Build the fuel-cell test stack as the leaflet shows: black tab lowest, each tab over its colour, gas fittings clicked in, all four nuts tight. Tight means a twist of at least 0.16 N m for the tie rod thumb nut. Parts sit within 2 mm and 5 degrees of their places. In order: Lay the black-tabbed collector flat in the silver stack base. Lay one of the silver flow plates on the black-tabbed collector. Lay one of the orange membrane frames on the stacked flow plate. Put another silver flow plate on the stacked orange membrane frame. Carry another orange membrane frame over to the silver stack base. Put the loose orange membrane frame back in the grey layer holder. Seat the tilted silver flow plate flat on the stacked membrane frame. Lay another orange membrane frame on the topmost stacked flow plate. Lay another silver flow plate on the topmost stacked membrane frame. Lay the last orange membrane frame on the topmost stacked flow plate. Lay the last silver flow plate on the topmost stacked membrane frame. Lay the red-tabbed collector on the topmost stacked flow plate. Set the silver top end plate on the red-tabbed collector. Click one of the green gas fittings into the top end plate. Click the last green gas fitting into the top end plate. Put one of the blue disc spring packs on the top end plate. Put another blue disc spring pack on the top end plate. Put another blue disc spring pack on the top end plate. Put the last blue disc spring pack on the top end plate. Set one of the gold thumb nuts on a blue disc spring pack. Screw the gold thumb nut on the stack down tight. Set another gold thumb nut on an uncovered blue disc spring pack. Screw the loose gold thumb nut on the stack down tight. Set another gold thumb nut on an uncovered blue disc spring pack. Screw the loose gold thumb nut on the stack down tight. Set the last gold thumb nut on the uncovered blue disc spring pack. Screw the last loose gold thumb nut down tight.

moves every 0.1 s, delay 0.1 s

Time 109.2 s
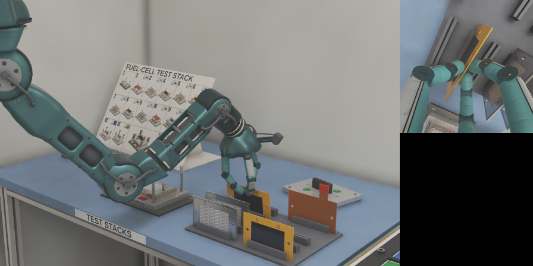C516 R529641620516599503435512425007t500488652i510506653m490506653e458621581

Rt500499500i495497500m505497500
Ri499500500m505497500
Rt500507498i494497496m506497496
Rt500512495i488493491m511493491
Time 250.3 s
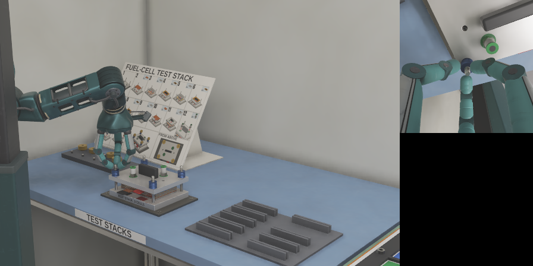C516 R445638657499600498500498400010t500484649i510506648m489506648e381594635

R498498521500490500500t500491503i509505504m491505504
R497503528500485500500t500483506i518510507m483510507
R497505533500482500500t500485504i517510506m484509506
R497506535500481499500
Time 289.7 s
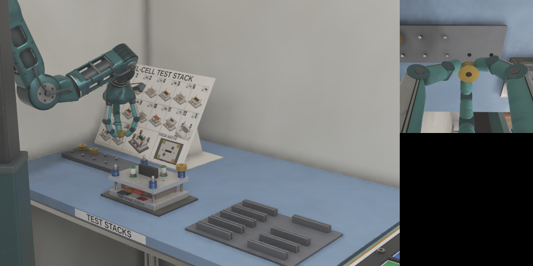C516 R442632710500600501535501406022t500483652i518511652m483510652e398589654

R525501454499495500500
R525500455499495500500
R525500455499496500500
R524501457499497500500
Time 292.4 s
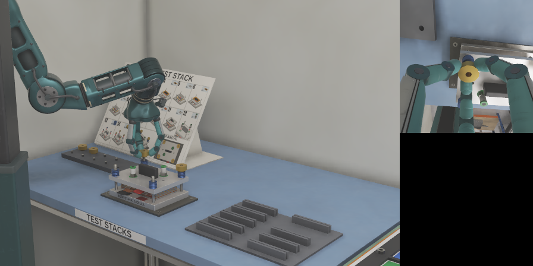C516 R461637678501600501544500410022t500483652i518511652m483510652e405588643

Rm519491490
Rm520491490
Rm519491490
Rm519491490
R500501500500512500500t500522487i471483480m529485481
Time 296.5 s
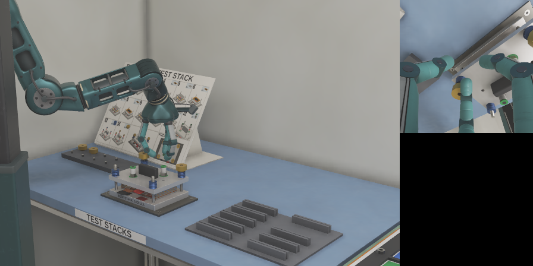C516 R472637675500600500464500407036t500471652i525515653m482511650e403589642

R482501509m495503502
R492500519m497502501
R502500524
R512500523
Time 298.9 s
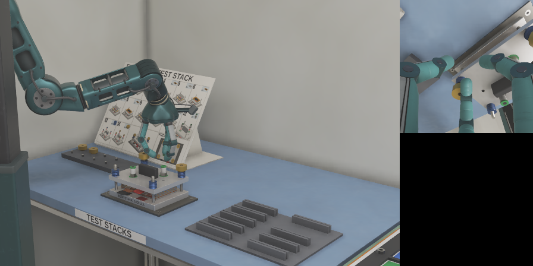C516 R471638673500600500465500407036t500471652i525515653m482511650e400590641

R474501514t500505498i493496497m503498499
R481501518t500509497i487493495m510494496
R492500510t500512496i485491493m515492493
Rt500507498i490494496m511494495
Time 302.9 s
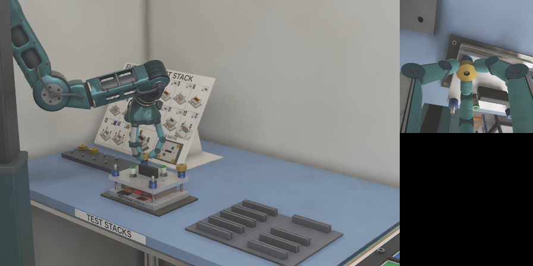C516 R461638677501600500558500419023t500480651i517510650m483510651e408587644

R500501500500548500500t500518491i477487486m524486485
R500500500500552499500
R500500500500552499500
R501500500500552500500
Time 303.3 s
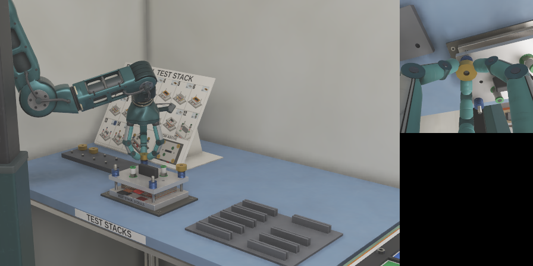C516 R461638677500600499489499401023t500480650i517510650m484509651e396591641

R501500500500552500500t500508496i488493494m512493494
R500500500500551499500t500500501i499500500m501500500
R501500500501539499500t500499500i501500500m499500500
Rt500499500i501501500m499501500
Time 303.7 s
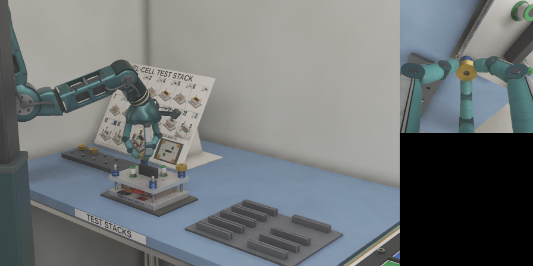C516 R461638677499600499428499430024t500479651i517510651m483510651e389593640

R500501500500491500500t500498499i501501499m499500499
R499501500499467500500
R499501500499453500500
R500500500500448500500t500501500
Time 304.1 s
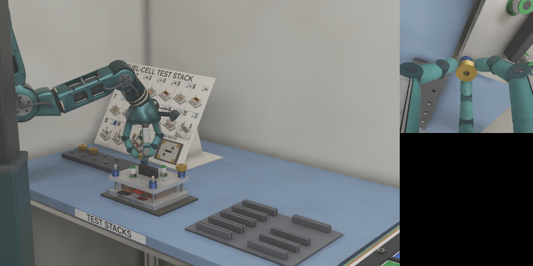C516 R461639677500600500434500425028t500477651i519511650m481511651e389593640

R501499500501448500500t500501500
R501499500501448500500
R501500500500448501500t500496502i500500502m501500502
R501500501499448501500m497502502
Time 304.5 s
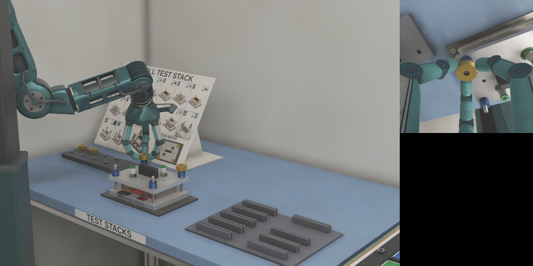C516 R461639677501600500507500400029t500477651i520511650m481511651e399590641

R500500501500460501500
R500500500t500501500i501500500m501500500
R500500499500510500500t500509497i491495496m512493495
R500500499499534500500t500517493i481489490m522487489
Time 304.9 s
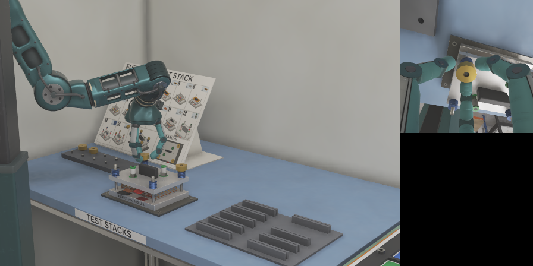C516 R462639677500600500558500419033t500474652i520512652m479512653e409587644

R499499500500548500500t500503500i499499501m499500500
R499499500500551500500t500503499i496498499m506496497
R499499501500552500500t500510496i486492493m516491491
R499500501500552499500t500518491i477487485m525486484
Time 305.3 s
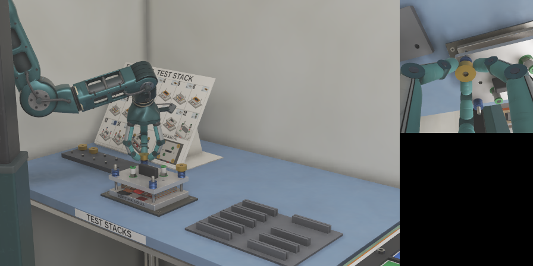C516 R462639677499600499490499401025t500478651i517510651m482511652e396591641

R499500500500552499500t500508497i488493494m513493494
R499499501500552499500t500498501i501501501m499501501
R500499501500540499500t500497501i502501501m498501501
R500499501500519499500t500497500i502501500m497502500
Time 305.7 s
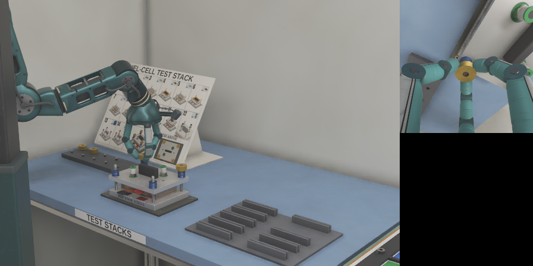C516 R462639677499600500423499436025t500479652i518510652m482511652e388593640

R500500501500505499500t500497500i502501500
Rm498501500
Ri501501500
hold
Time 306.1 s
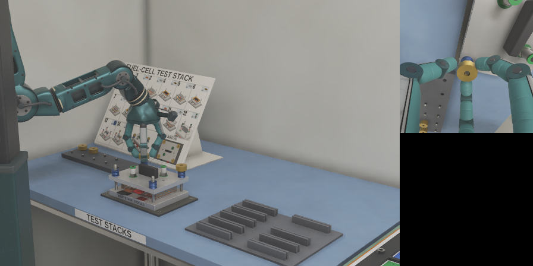C516 R462639677500600500418500443032t500475652i520512652m479512652e388593640

R499500500500499500500
R499500500500486500500t500499500i501501500m499501500
R500500499499466500500i502501500
R501500499499453500500
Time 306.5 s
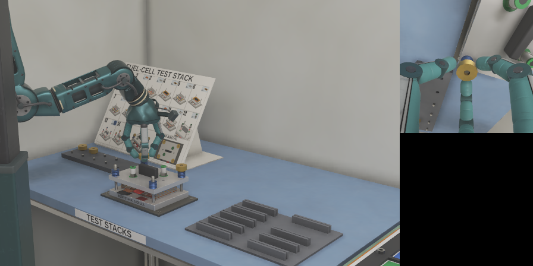C516 R461639677500600499434500425034t500475652i521512652m478513652e389593640

R501500500500449500500t500499500m499501500
R501500500501448500500
R501500500500448501500
R501500500500448501500t500503500i497498500m504498500
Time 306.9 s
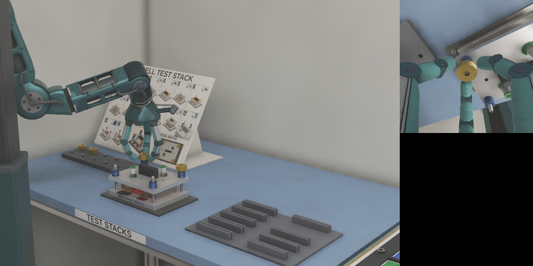C516 R461639677501600500497500400036t500474652i523513652m477513652e396591641

R501500500500448500500
R500499500500461500500
R500499500500483501500t500503500i497498500m502499500
R500500500500509501500t500504499i494497498m506496498
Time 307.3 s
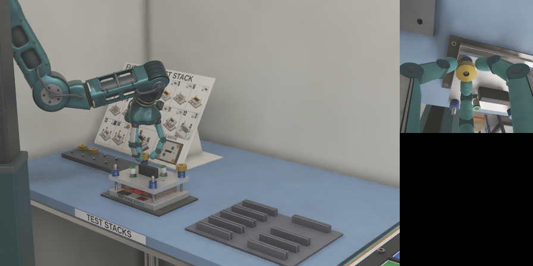C516 R462639677501600500558500418029t500477652i520511652m480511652e408587644

R500500500500534500500t500511495i485491492m515491492
R499500500500548500500t500513494i482490490m519489489
R499500500500552500500t500513494i483490490m519489489
R499499501500552500500t500514494i482489490m520489489
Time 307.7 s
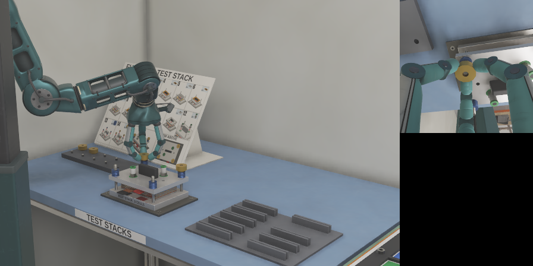C516 R462639677500600500510500400023t500480651i517510651m483510651e402589642

R499499501500553499500t500514493i482489489m520488488
R499499501500553499500t500507497i490494495m510494495
R499499502500552499500t500499500i500500501m500500501
R500499502500540499500i501500500m499501500
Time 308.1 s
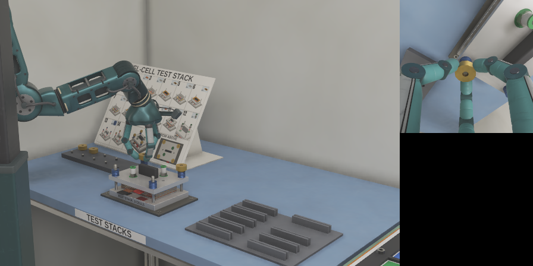C516 R461639677499600500428499430024t500479651i517510651m482510652e389593640

Rt500498500i501501500m498501500
R500500501500492499500t500498500i501501499m498501499
R500500500500467500500
R501500500500453500500i500500499
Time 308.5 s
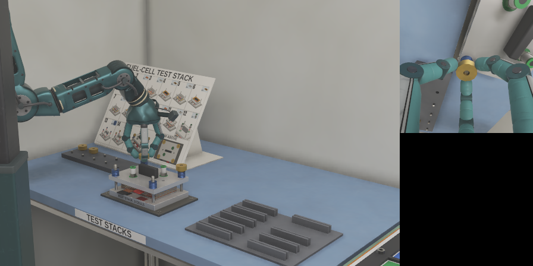C516 R461639677499600500434499425030t500477651i520512652m480511651e389593640

R502500500500449500500
R501500499500448500500
R501500500500448500500i501500500m499500500
R500500500500448500500t500502501i499499501m502499501
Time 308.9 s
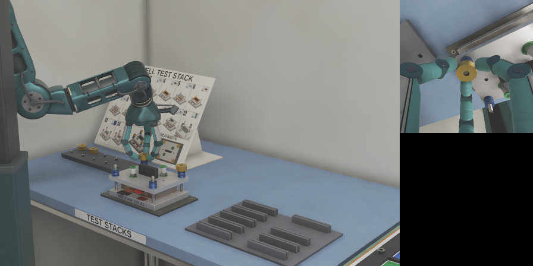C516 R461639677500600499497499400030t500476651i520511651m480512651e397591641

R500499500500448500500
R501499500500461501500t500502501i498499501
R501500500500483501500t500504499i494497498m506496498
R500500500500509500500t500512494i485491492m516491491
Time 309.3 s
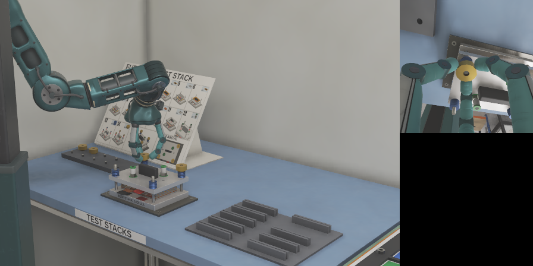C516 R462639677500600500558500418028t500478652i519511652m480511653e408587644

R500500500500534500500t500512494i485491491m517490490
R499500500500548500500t500509496i490494495m512493494
R499499500500552500500m512493494
R499499501500552500500t500510496i488493494m514492493
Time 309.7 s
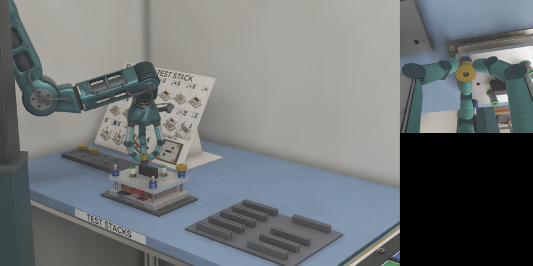C516 R462639677500600500509500400024t500480651i517510651m482510651e402589642

R499499501500552499500t500512494i486492492m516491491
R499499501500552499500t500506497i493496496m508495496
R499499501500551499500t500499500i500500501m500500501
R500499502500539499500i501501500m499501500
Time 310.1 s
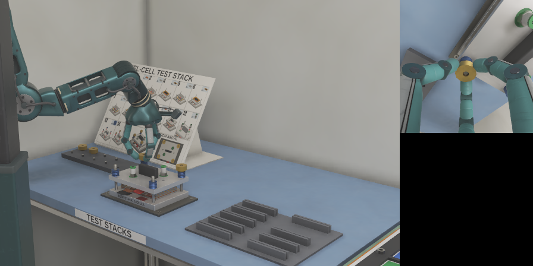C516 R461639677499600500435499424024t500479651i517510651m482510651e391592640

R500499502500517499500t500498500i501501500m498501500
R500500500499491499500t500498500i501501499m498501499
R500501499499467500500t500497500i501500499
R500501499500453500500
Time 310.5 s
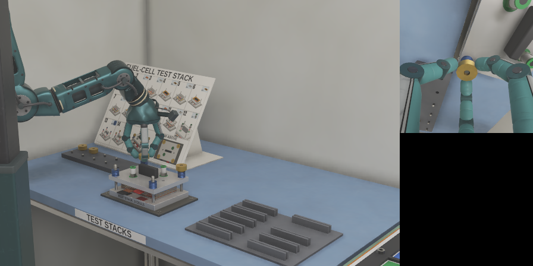C516 R461639677500600500428500431029t500477651i520511651m480512652e388593640

R501500500500449500500t500499500
R501500500500448500500
R501499500500448500500t500499501i502501501m498501501
R501499500500448500500t500502501i498499501m502499501
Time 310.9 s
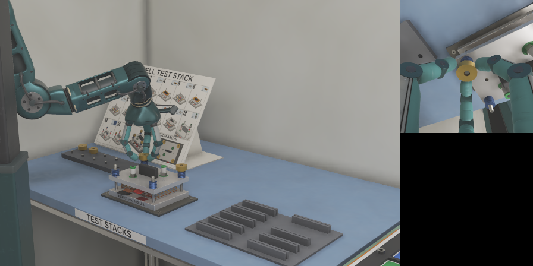C516 R461639677501600500497500400031t500476651i520512651m479512651e396591641

R501500500500448501500t500503501
R500500500500461501500t500504500m504498500
R500500500500483501500t500505498i494497498m506496497
R500500500500509500500t500509495i488493494m513492493
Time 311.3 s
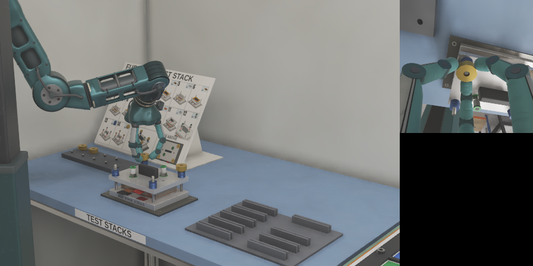C516 R462639677500600500558500418028t500479652i519511652m480511653e408587644

R500500500499534500500t500507497i490494496m511494495
R500499500500548500500i492495496
R500499500500551500500t500509497i489494495m513492494
R500499500500552500500t500511495i486492492m515491492
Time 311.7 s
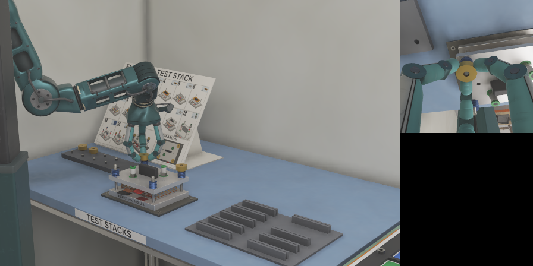C516 R462639677500600500509500400024t500480651i517510651m482511652e402589642

R500499500500552499500m516491492
R500499500500552499500t500505497i492496496m508495496
R499499500500552499500t500499500i500500501m500500501
R500499500501540499500t500499500i501501500m499501500
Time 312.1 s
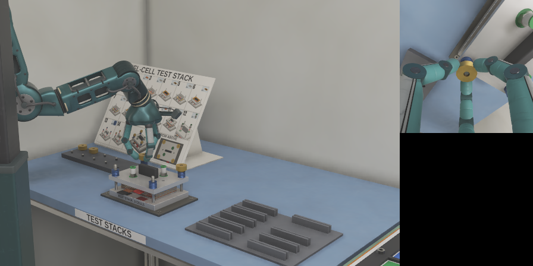C516 R462639677499600499435499424024t500480651i517510651m482510652e391592640

R500499500501519499500t500498500i501501500m498501500
Rt500498500i502501499m498501499
Rt500497500m498501499
Ri502501500m498501500
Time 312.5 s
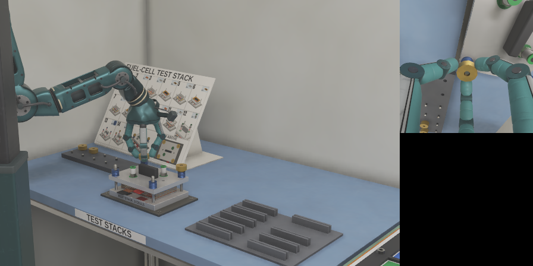C516 R462639677501600501417501444030t500477651i520511651m479512652e388593640

Rt500498500i502501500
Rt500498501i502501501m498501501
R498501500t500498501i502501501
R498501499t500498501i502501501
hold
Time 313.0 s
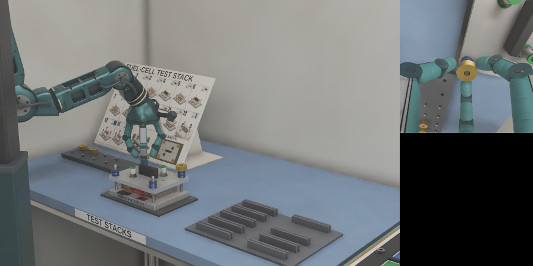C516 R461639677501600500417501444035t500474652i522513652m477513652e387593640

hold
hold
R501500500500499501500
R501500500500495501500
R500500500499480500500
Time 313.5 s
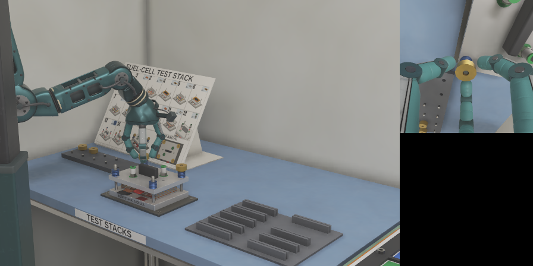C516 R461639677500600500418500443036t500474652i523513652m477513652e387593640

R499500500499465500500
R500500500500458500500
R501500500501457500500t500503500i498499500m502499500
R501500500501457500500t500505500i496497500m504498500
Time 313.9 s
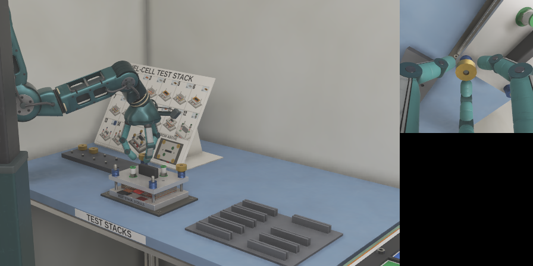C516 R461639677500600499451499413036t500474652i523513653m477513652e391592640

R501499500500460500500t500505500
R501499500500475500500t500504499i495497498m505497498
Rt500511495i486492493m514492493
Rt500512495i485492493m515491493
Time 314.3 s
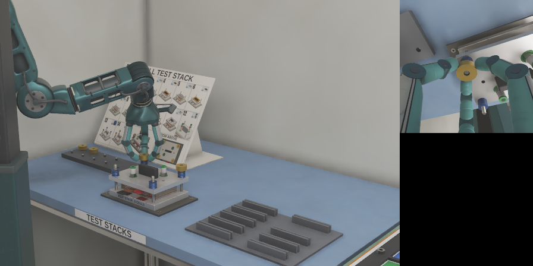C516 R461639677500600500504500400027t500478652i519511652m481511652e399590641

Rt500511495i486492493m514492493
Rt500519491i477486486m523487486
R500500500500503500500t500525486i469482478m530483478
R500500499500516500500t500525485i469482477m531482477
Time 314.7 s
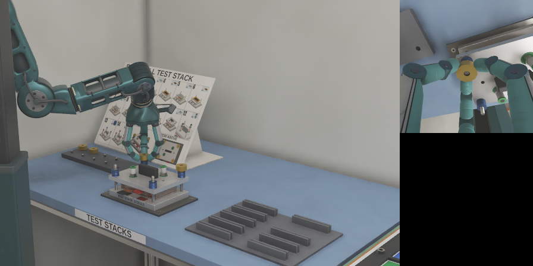C516 R461639677500600500504500400023t500480651i517510651m483510651e399590641

R500499499500530500500t500526484i467481474m532481475
R500499499500536500500t500527483i466480473m533481474
R500499499500538500500
R500499499500538500500
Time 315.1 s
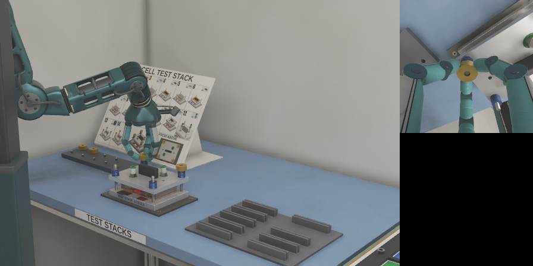C516 R461639677500600500468500405022t500481651i517510651m484509651e394592640

R499499498500537500500
R497499500500532500500
R497499501500525499500t500525485i468482475m536479473
R498499502500515499500
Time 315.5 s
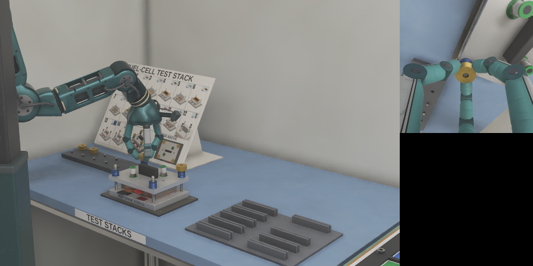C516 R462639676499600500425499433022t500481651i515509651m482510651e389593640

hold
Rt500530483i469482476m532481474
hold
Rt500523488i476486483m525485482
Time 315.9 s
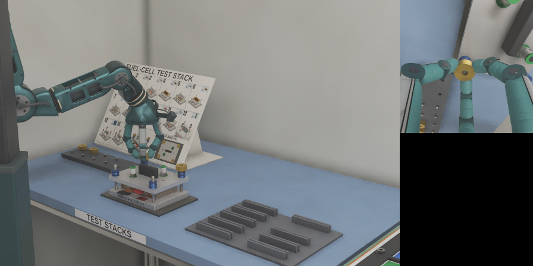C516 R461639676500600500418500442021t500479651i515509650m484509651e387593640

Rt500508497i491495496m509494496
Rt500499500i500500501m499500500
Rt500499500i501501500
Rt500498499i501501499m499501499
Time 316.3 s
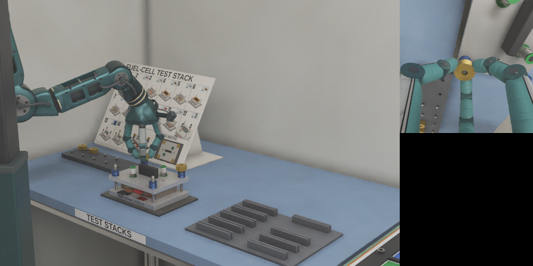C516 R461639676500600500418500442024t500478652i516509651m483510652e387593640

R501501501t500498500i501501499m499501499
Rt500497500i501501499m499501499
Rt500499500
R500499500m499501500
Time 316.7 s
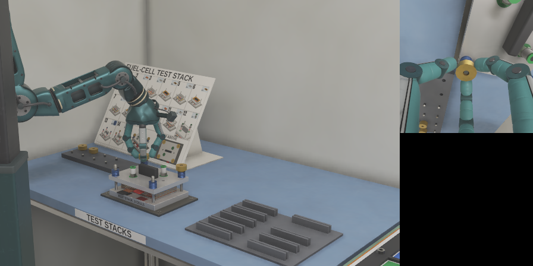C516 R461639677500600500417500444030t500474651i519511651m481511651e388593640

R500494500t500501500
R499489501t500499500i503502500m497502500
R494492508500496500500t500498501i504502501m496502501
R487498518500492500500t500497501i505503502m496502501
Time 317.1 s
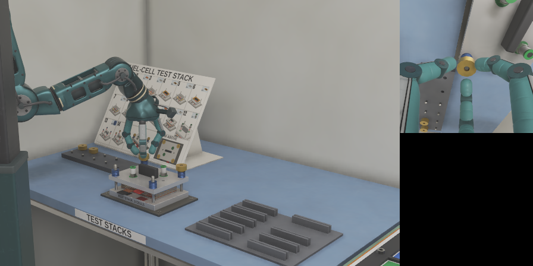C516 R461636677500600500418500443032t500475651i520512651m479512651e388593640

R479503530500488500500
R471507541500484501500t500498500m498501501
R466511548501482502500t500499500
R470510547501481501500i491495498
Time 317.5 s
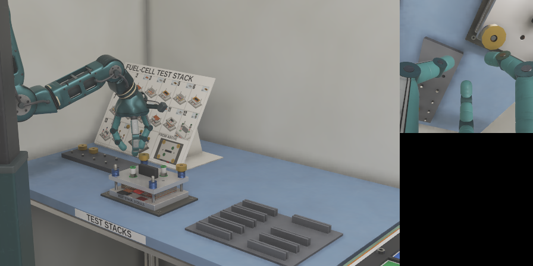C516 R449638693500600499434500425042t500472652i527516653m476514652e385593642

R471508545501481500500i497499499
R471507543500481500500
R471507542501482501500
R470507543501482501500i501500500
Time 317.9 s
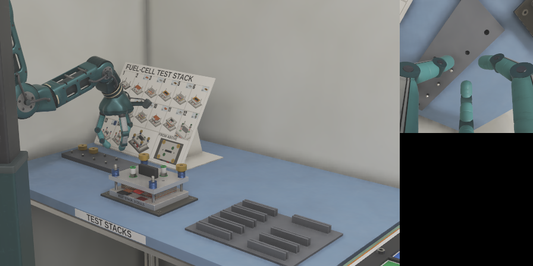C516 R436641713500600499458499409040t500472652i524514652m475514653e386592647

R470507544501483500500
R470507545501484500500
R470509544501485501500
R472509542501487501500
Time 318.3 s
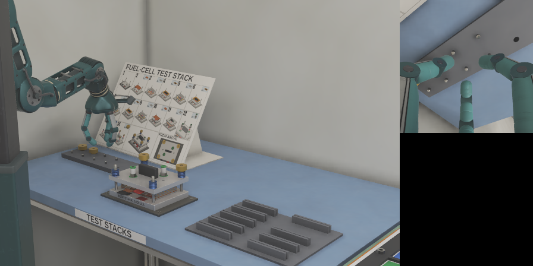C516 R422645732500600499481499402040t500472652i525514652m475514653e387590657

R478511532501491500500
R485512521501495500500
R493508509
hold
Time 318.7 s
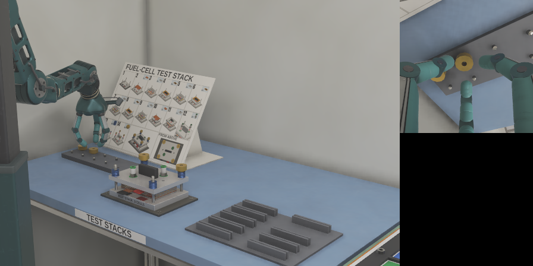C516 R415649742501600500491500400041t500472652i525514652m475514653e387588664

R500500500
R500500500
R500501500500499500500m501499500
R501505499500495500500i499500500m501500500
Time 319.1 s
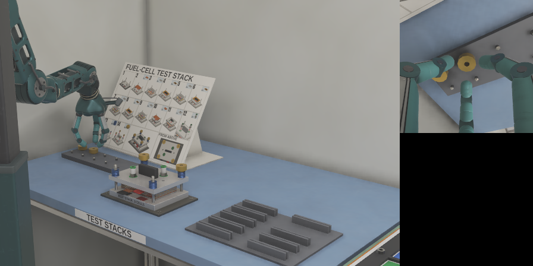C516 R415649742500600500491500400041t500472652i525514652m475514653e387588664

R501510499500492500500
R500513500500494501500
R500514500
R500509500
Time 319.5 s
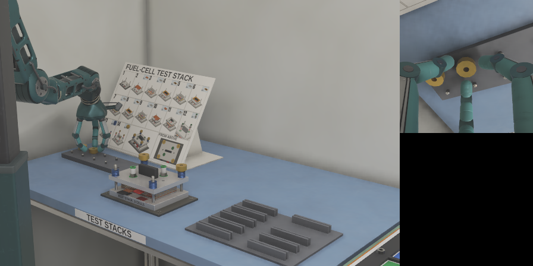C516 R415654742500600500499500400040t500472652i524514652m476514652e388588664

hold
R500500500
Rt500502500i498499500m502499500
Rt500504500i496498500m504498500
Rt500504500
Rt500504500i496498500m504497500
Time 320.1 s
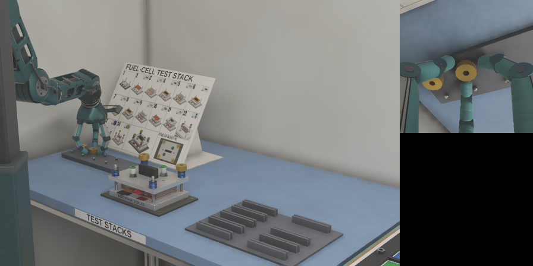C516 R415655742500600500499500400035t500474652i522513652m478513652e388587665

Rt500504500i496498500m504497500
Rt500504500i496498500m504498500
Rt500504500i496498500m504497500
Rt500501500i499499500m502499500
